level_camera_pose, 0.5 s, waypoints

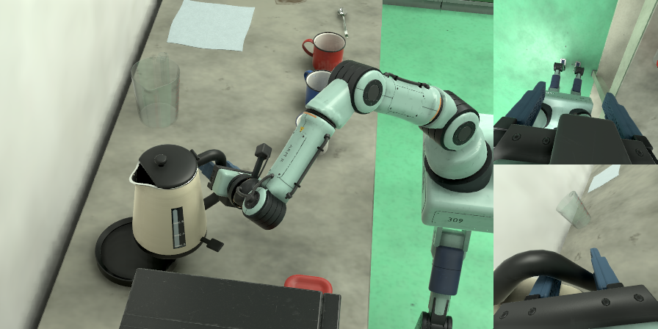R -40 1231 1226, -43 34 83, 85 47 25, 47. L 563 1038 986, 0 100 0, -99 0 14, 94. Camera 1407, 1 71 71, 100 -2 0
R490808556457534583585547525047 L641759496500600500401500514094

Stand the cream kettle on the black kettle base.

R472810553452534581582551527039 L641759497
